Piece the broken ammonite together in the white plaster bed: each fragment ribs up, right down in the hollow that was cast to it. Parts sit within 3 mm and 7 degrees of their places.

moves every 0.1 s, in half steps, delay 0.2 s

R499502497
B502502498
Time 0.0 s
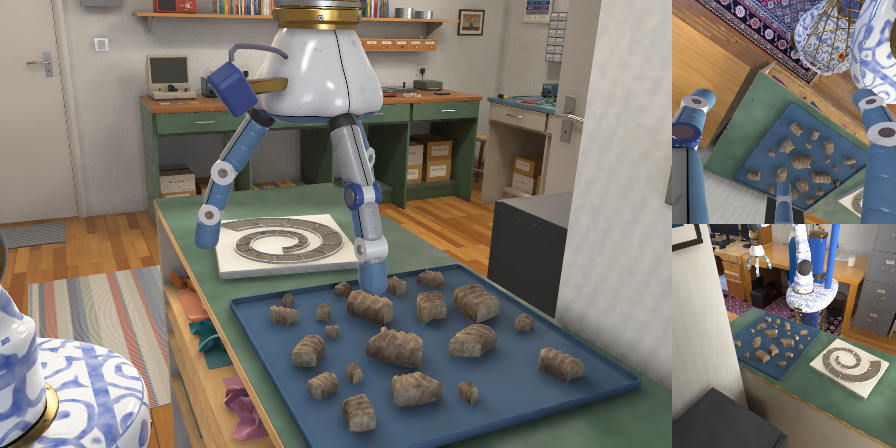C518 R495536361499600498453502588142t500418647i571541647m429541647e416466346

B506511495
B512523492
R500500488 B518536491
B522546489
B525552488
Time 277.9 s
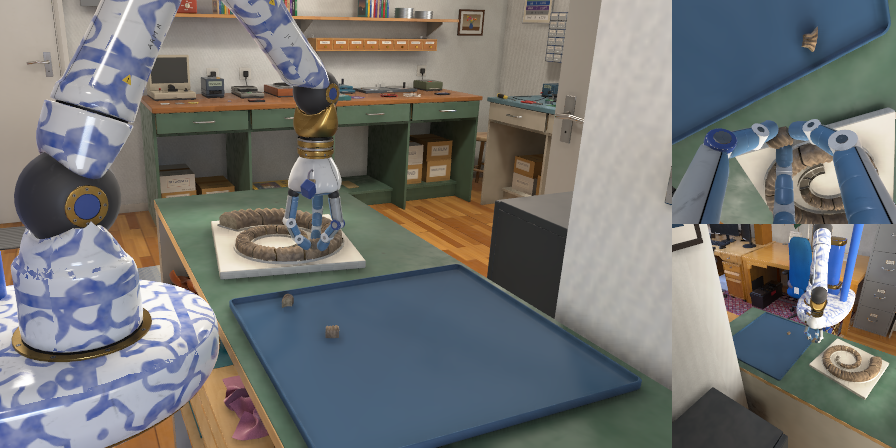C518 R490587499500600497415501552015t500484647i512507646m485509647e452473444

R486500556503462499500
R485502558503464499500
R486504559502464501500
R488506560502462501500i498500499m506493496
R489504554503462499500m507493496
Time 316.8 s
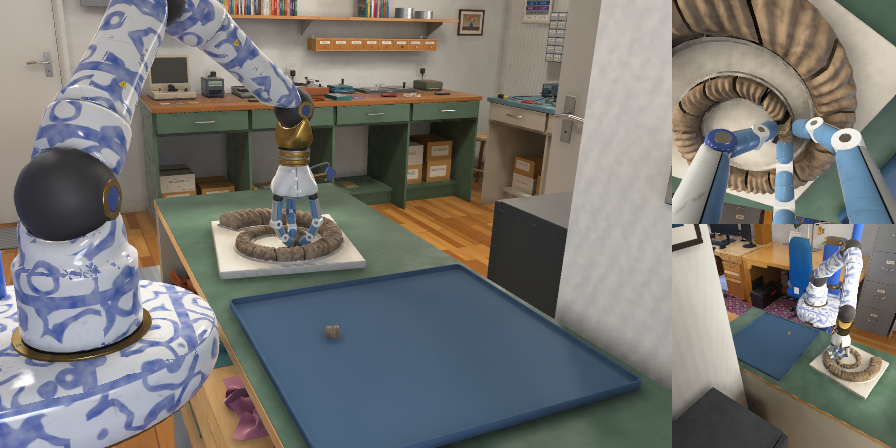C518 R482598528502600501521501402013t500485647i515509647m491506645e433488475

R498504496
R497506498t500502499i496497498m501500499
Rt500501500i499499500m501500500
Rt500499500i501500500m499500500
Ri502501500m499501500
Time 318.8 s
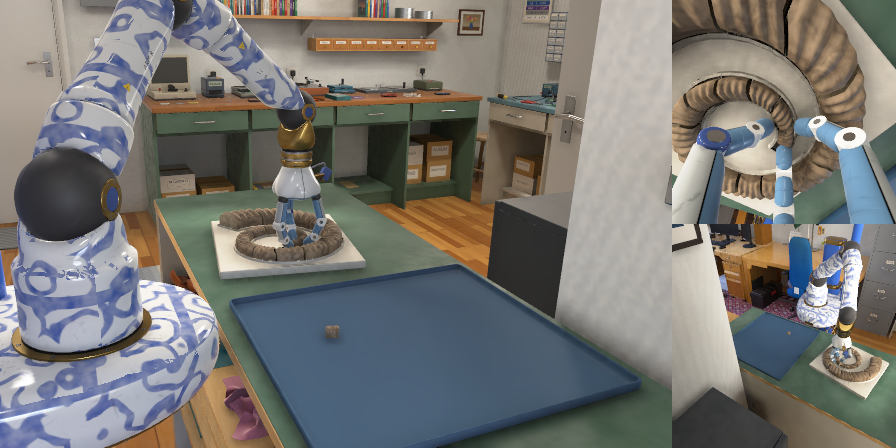C518 R483599531501600502541501409025t500479647i518510647m482511647e435489476

R502500501502486501500
hold
R499500495501504498500
R498498492501512498500
R498488492500512500500
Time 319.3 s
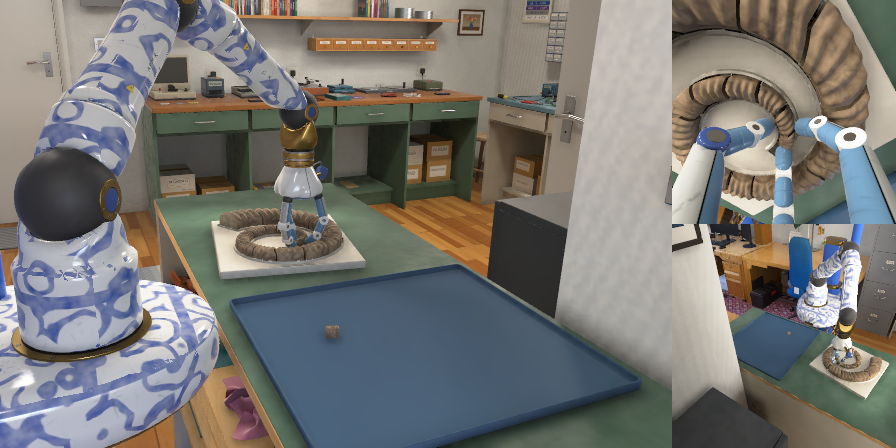C518 R484599532500600502552501415026t500479647i519511647m481510647e437490476

R500478493500508500500
R500472496500506500500
R499470497500504500500
R498480496
hold
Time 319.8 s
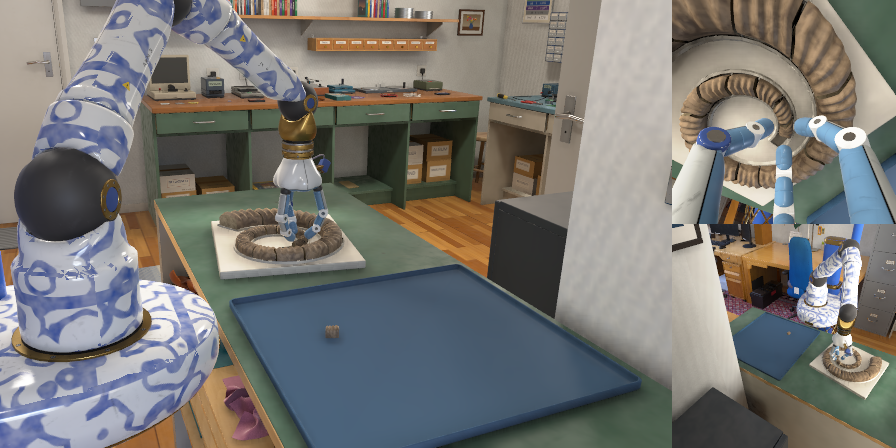C518 R484594531501600502545501411026t500479647i518510647m482511647e436488474

hold
hold
R501476491500502500500t500499500i500501500
R501458482500504500500
R503468467500508500500
R506490450500512500500
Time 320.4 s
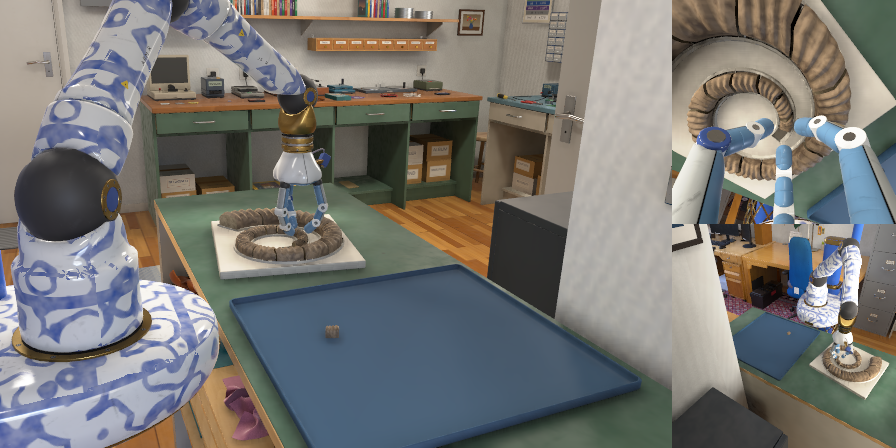C518 R484591531501600502544501410026t500479647i518510647m482511647e435486472

R512502431500516500500
R517502415500520500500
R520498405500524500500e500496493
R521496401500524500500
R519498400498524499500
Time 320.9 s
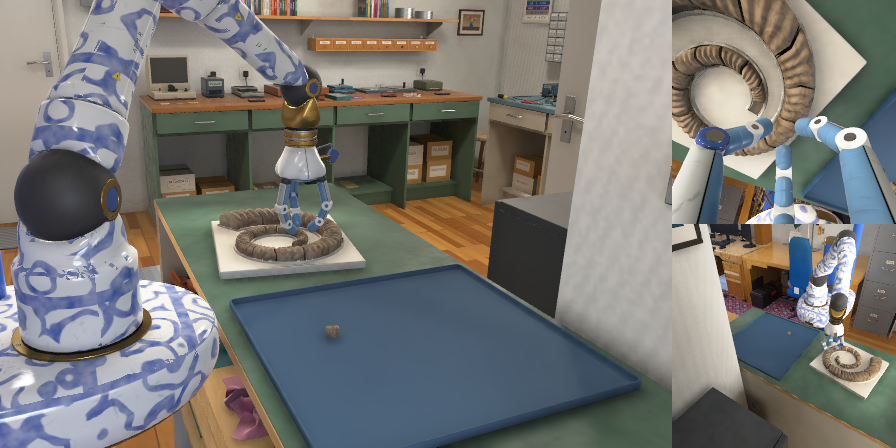C518 R487587514501600502530502405027t500478647i518511647m482511647e434477462

R518502397498524499500
R520502398498524499500
R521498396500526500500
R520496398500526500500
R519498400497524501500
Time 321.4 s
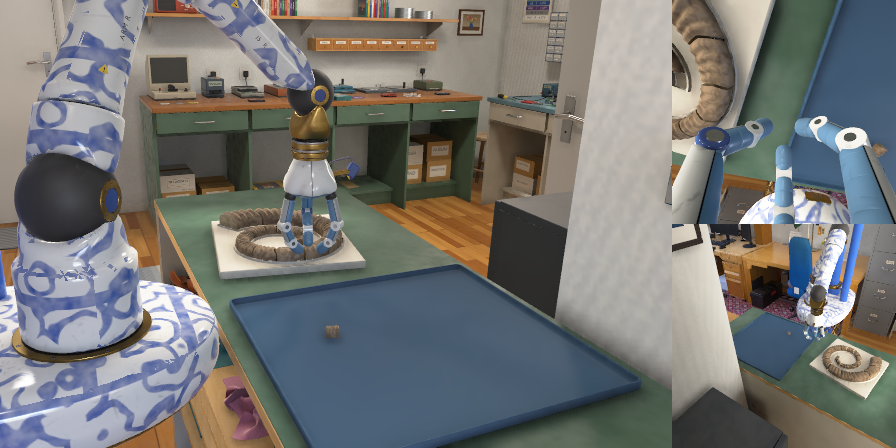C518 R492587487502600502507502400027t500478647i518511647m482511647e436471449

R518500402497524501500
R517506403498524499500
R518520406498522499500
R517534415499520502500
R514538432499516502500
